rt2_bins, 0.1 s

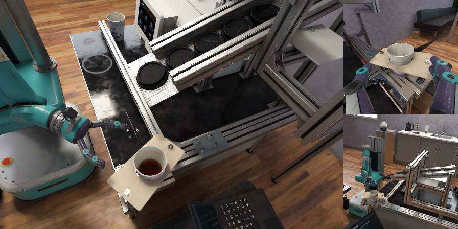R 466 304 189, 68 71 -17, 72 -69 1, 101, tips 0 -58 122, 10 57 123, -10 57 123. Camera 752 287 686, -50 33 -80, 43 90 10

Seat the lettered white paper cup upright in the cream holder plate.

0 127 127 129 128 128 128 13 128 128 128 128 128 128 128 128 128
